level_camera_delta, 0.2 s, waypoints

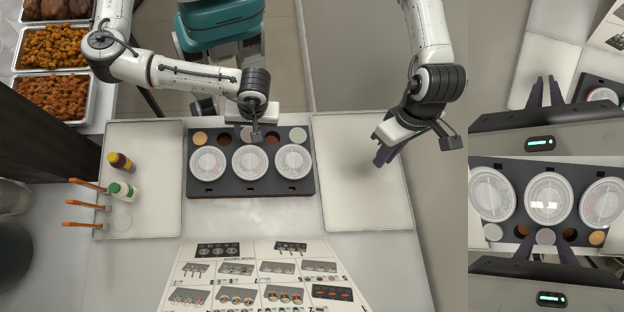R 32 715 286, 0 100 0, -100 0 6, 52. L 366 639 185, 11 97 -23, -90 0 -44, 16. Camera 807, -2 96 30, 100 2 0

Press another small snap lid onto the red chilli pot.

R501506500500500500495 L500500500
